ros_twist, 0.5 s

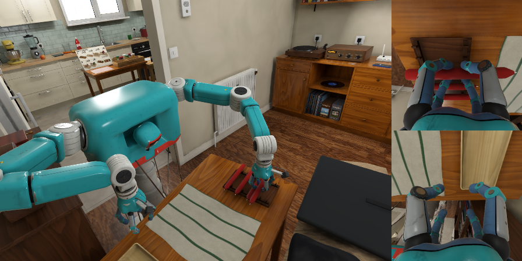R 353 -238 169, 0 0 -100, -66 -75 0, 63, tips 0 -38 123, 38 0 123, 0 38 123, -38 0 123. L 557 216 68, 0 0 -100, 77 -64 0, 25, tips 0 19 122, 19 0 121, 0 -19 122, -20 0 122. Base. Camera 837 -406 758, -61 60 -51, 74 67 -10

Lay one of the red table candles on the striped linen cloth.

right_twist: {linear: {x: 0.000, y: 0.000, z: -0.001}, angular: {x: 0.00, y: 0.00, z: 0.00}}
right_gripper: {position: 0.063}
right_thumb: {thumb_x: 0.000, thumb_y: 0.000, thumb_z: 0.000}
right_index: {index_x: 0.000, index_y: 0.000, index_z: 0.000}
right_middle: {middle_x: 0.000, middle_y: 0.000, middle_z: 0.000}
right_ring: {ring_x: 0.000, ring_y: 0.000, ring_z: 0.000}
left_twist: {linear: {x: -0.087, y: -0.208, z: -0.002}, angular: {x: 0.00, y: 0.00, z: -0.02}}
left_gripper: {position: 0.011}
left_thumb: {thumb_x: 0.000, thumb_y: 0.000, thumb_z: 0.000}
left_index: {index_x: 0.000, index_y: 0.000, index_z: 0.000}
left_middle: {middle_x: 0.000, middle_y: 0.000, middle_z: 0.000}
left_ring: {ring_x: 0.000, ring_y: 0.000, ring_z: 0.000}
cmd_vel: {linear: {x: 0.000, y: 0.000}, angular: {z: 0.000}}
